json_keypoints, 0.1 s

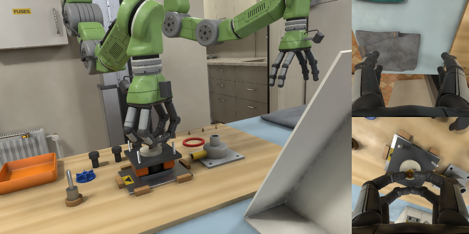R 587 -129 89, 0 0 -100, -45 89 0, 11, tips 18 -14 131, 18 13 131, -18 6 130, -18 -6 130. L 478 386 153, 0 0 -100, 0 -100 0, 126, tips 18 74 147, 18 -74 147, -18 -74 147, -18 74 147. Base. Camera 1091 -290 280, -89 38 -25, 41 91 -9
{"right": {"points": [587.2, -129.1, 209.3, 594.3, -143.2, 89.4, 580.3, -115.4, 89.3], "thumb": [18.4, -14.0, 130.8], "index": [18.4, 13.1, 130.7], "middle": [-18.4, 5.8, 129.6], "ring": [-18.4, -5.8, 129.7]}, "left": {"points": [478.5, 386.3, 272.9, 478.2, 313.2, 153.0, 478.2, 459.3, 152.9], "thumb": [18.4, 74.0, 146.6], "index": [18.4, -74.1, 146.5], "middle": [-18.4, -74.1, 146.5], "ring": [-18.4, 74.1, 146.5]}, "base": [0.0, 0.0, 0.000]}

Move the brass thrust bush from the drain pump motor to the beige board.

{"right": {"points": [586.8, -129.4, 224.0, 591.3, -138.6, 104.1, 582.3, -120.7, 104.0], "thumb": [18.4, -1.5, 122.5], "index": [18.4, -6.8, 117.7], "middle": [-18.4, -10.7, 118.0], "ring": [-18.4, 12.2, 117.7]}, "left": {"points": [478.3, 386.2, 273.0, 478.0, 313.2, 152.9, 478.0, 459.3, 153.0]}}
